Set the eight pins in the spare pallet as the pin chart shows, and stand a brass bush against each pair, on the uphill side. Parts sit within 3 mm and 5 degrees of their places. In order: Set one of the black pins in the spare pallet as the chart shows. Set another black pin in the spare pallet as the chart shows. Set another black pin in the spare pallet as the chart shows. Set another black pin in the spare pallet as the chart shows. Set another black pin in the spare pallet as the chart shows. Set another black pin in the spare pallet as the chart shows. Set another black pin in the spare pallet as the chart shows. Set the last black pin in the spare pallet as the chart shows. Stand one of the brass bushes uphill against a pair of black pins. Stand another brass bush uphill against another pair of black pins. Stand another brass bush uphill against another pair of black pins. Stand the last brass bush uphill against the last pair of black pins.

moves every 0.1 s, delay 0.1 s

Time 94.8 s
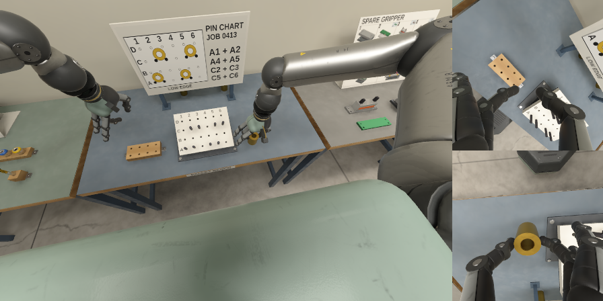C560 R529639348498600509402500479037t500472644i523578645m500526646r477578645e596538328 L406606349489593534555477580028t500523645i523401632m500478646r477397629e370522268

R452487496504500501500e457494514
R451488495506499502500e455495512
R452489493508499502500e455496509
R451489492509500503500e453495506
R452491492509500502500e449491503
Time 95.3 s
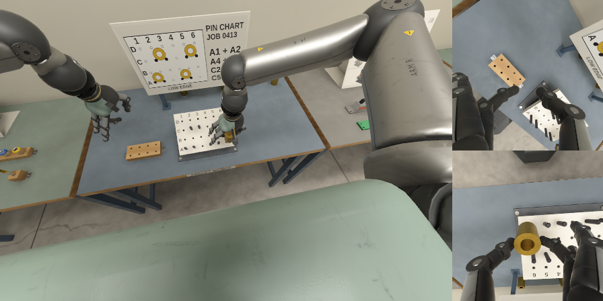C560 R499632346496598520402500479037t500472644i523578645m500526646r477578645e567533336 L406605349490593534555477580028t500523645i523401632m500478646r477397629e370522268

R450492491509500502500e444486499
R449494491509500503500e442490495
R450496490509500503500e444497492
R453497492509500503500e446495488
R460500495509500502500e450493485
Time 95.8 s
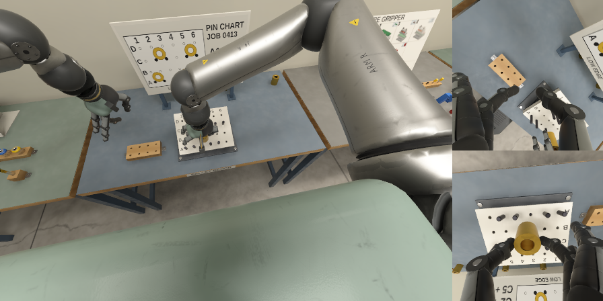C560 R474630342492594534402500479037t500472644i523578645m500526646r477578645e543529334 L406605349490593534555477580028t500523645i523401632m500478646r477397629e370522268

R471508499507500502500e463501488
R482517502
R493520505
R499517505e498520503
R502508502e501514503
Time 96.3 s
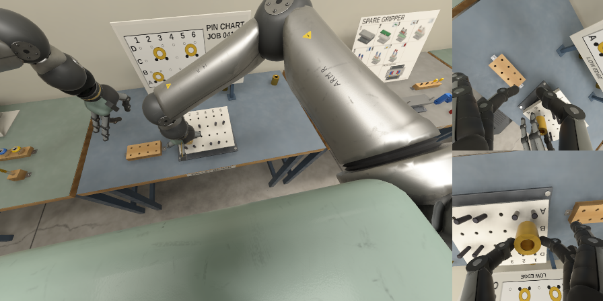C560 R459636343491590543402500479037t500472644i523578645m500526646r477578645e526531330 L407605349490593534555477580028t500523645i523401632m500478646r477397629e371522268

hold
hold
hold
hold
R502498500
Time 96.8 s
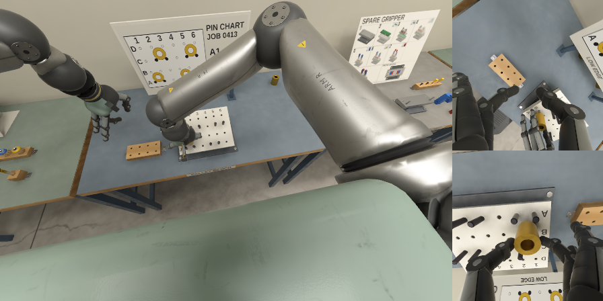C560 R459639344490590543402499479037t500472644i523578645m500526646r477578645e526535330 L407605349490593534555477580028t500523645i523401632m500478646r477397629e371522268

R502500499501500500500
R502503496
R502504494502500499500
R502503495
R502503496
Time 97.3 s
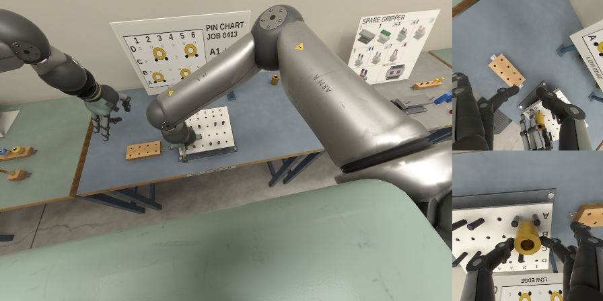C560 R460641343491589544402500479037t500472644i523578645m500526646r477578645e524536330 L407605349490593534555477580028t500523645i523401632m500478646r477397629e371522268

R502502497501500500500
R502501498
hold
hold
R501500499t500523492m500466485
